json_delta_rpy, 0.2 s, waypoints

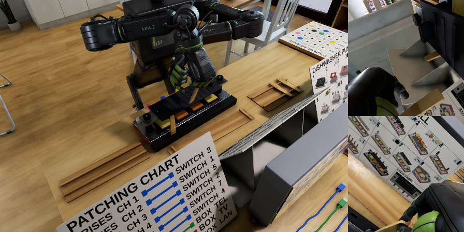R 524 -96 260, -32 -4 -95, 93 20 -32, 0, tips 15 38 124, 16 53 126, 7 45 63, -10 42 56, -22 42 51. L 474 -99 214, 94 13 -31, -14 99 0, 23, tips 15 -20 124, 16 -73 126, 7 -43 74, -10 -41 65, -21 -40 58. Base. Camera 1064 -454 767, -63 30 -71, 47 88 -5

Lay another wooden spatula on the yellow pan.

{"right": {"position": {"x": 0.1, "y": -2.3, "z": -2.0}, "thumb": {"thumb_x": 1.5, "thumb_y": 12.6, "thumb_z": -4.9}, "index": {"index_x": 2.2, "index_y": -13.6, "index_z": -5.5}, "middle": {"middle_x": 0.0, "middle_y": 0.0, "middle_z": -0.2}, "ring": {"ring_x": -0.2, "ring_y": 0.2, "ring_z": -0.2}, "little": {"little_x": 0.4, "little_y": 0.0, "little_z": -0.2}}, "left": {"position": {"x": -16.5, "y": 27.0, "z": -3.2}, "rotation": {"roll": 0.3, "pitch": 0.3, "yaw": 0.0}, "grip": 0.25, "thumb": {"thumb_x": 0.1, "thumb_y": -0.1, "thumb_z": 0.0}, "middle": {"middle_x": 0.0, "middle_y": 0.0, "middle_z": 0.1}, "ring": {"ring_x": 0.0, "ring_y": 1.0, "ring_z": 1.0}, "little": {"little_x": 0.3, "little_y": -0.1, "little_z": 0.1}}, "base": {"forward": 0.1, "left": 0.4, "turn_left": 0.0}}
